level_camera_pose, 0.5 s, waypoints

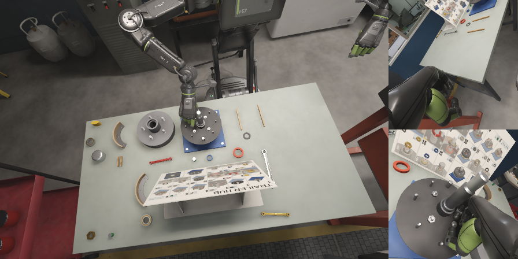R -94 838 416, 3 100 -1, -15 0 -99, 7, tips 18 31 106, 18 63 108, 7 43 71, -10 40 63, -21 40 57. L 613 745 657, 1 100 0, 54 0 84, 8, tips 18 -31 106, 18 -63 108, 7 -43 74, -10 -40 66, -22 -39 60. Base. Camera 1761, -10 91 40, 99 11 0
R477709354503600499485500401007t500500500i500500500m500500500r500500500l500500500 L653686414501600500554500584008t500500500i500500500m500500500r500500500l500500500 B500500500

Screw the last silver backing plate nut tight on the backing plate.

R476709354503600499494499400004t500503500i500496500m499500503r500500503l500499503 L653686414501600500554500584007i500501500l501500499
